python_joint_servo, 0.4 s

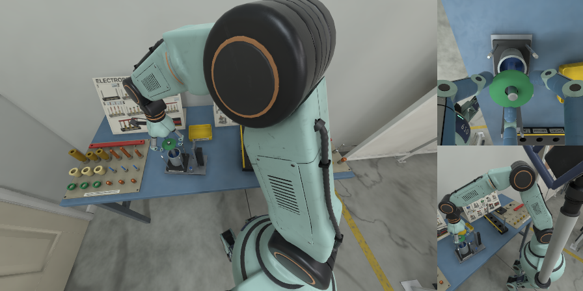R joints -27 19 96 -3 57 85, 441 223 1044, 1 2 -100, 55 -83 -1, 52, tips 0 -33 146, 31 18 146, -29 18 146. Torso joints 280. Base. Head -24 54. Camera 39 180 1520, 53 -24 -81, -41 -91 0
arm.servo_j([-0.464, 0.335, 1.673, -0.057, 1.001, 1.475])
arm.gripper.move(0.052)
arm.move_thumb(0.000, -0.033, 0.146)
arm.move_index(0.031, 0.018, 0.146)
arm.move_middle(-0.029, 0.018, 0.146)
torso.move(0.280)
base.move(0.000, 0.000, 0.000)
head.move(-0.419, 0.948)

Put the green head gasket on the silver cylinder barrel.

arm.servo_j([-0.463, 0.340, 1.686, -0.058, 0.982, 1.476])
arm.gripper.move(0.038)
arm.move_thumb(0.000, -0.026, 0.144)
arm.move_index(0.022, 0.013, 0.144)
arm.move_middle(-0.021, 0.013, 0.143)
